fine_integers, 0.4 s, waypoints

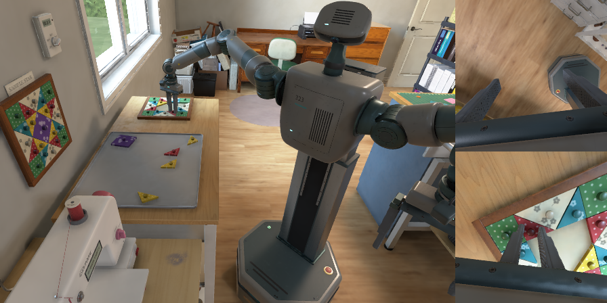R 120 -860 875, -1 -1 -100, 26 -96 1, 28. L 440 434 1119, 0 0 -100, 0 -100 0, 128. Base. Camera 954 390 1594, -60 -57 -56, -71 70 5
11998,-85950,87521,31074,4171,-105,2818,43997,43361,111857,-31415,-15,26,12800,0,0,0

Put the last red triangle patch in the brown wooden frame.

12081,-85822,89125,31079,4180,-100,2818,43994,43357,111858,-31427,-14,37,12800,5,12,4
